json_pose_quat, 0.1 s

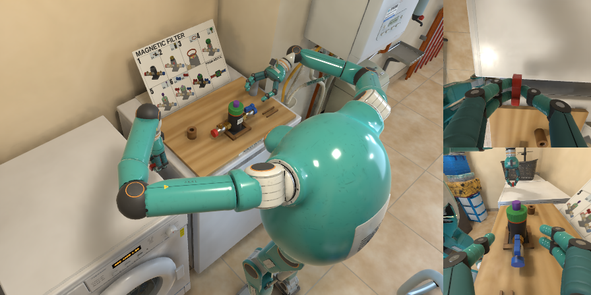R 439 -183 158, -1 92 -38, 100 1 0, 74, tips 0 -46 146, 12 45 147, -12 45 147. L 416 327 122, 0 -1 -100, 100 0 0, 8, tips 0 12 144, 12 -13 146, -12 -13 146. Base. Camera -291 711 1116, 47 -46 -75, -66 -75 4
{"right": {"position": [0.439, -0.183, 0.158], "rotation": [0.394, -0.586, -0.590, -0.391], "gripper": 0.074, "thumb": [0.000, -0.046, 0.146], "index": [0.012, 0.045, 0.147], "middle": [-0.012, 0.045, 0.147]}, "left": {"position": [0.416, 0.327, 0.122], "rotation": [0.002, 0.706, 0.708, -0.002], "gripper": 0.008, "thumb": [0.000, 0.012, 0.144], "index": [0.012, -0.013, 0.146], "middle": [-0.012, -0.013, 0.146]}, "base": [0.000, 0.000, 0.000]}

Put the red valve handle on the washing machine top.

{"right": {"position": [0.439, -0.215, 0.152], "rotation": [0.399, -0.584, -0.586, -0.395], "gripper": 0.053, "thumb": [0.000, -0.035, 0.146], "index": [0.012, 0.033, 0.147], "middle": [-0.012, 0.033, 0.147]}, "left": {"position": [0.413, 0.383, 0.114], "rotation": [-0.002, 0.706, 0.708, 0.000], "gripper": 0.000, "thumb": [0.000, -0.003, 0.137], "index": [0.012, 0.000, 0.141], "middle": [-0.012, -0.001, 0.141]}}
